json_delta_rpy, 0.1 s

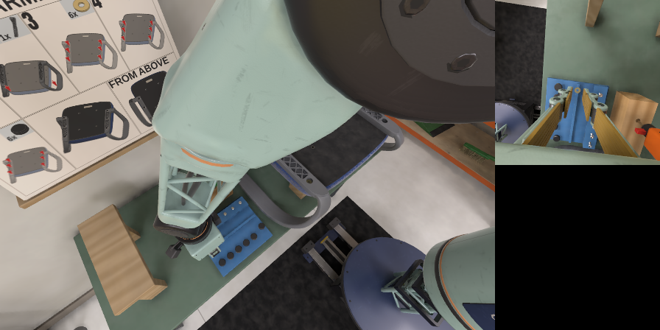R 549 -604 69, -2 1 -100, -1 -100 -1, 28. Base. Camera 544 -409 841, -31 -39 -87, -78 63 -1

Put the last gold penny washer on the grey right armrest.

{"arm": {"position": {"x": 0.2, "y": 0.3, "z": -1.0}}}
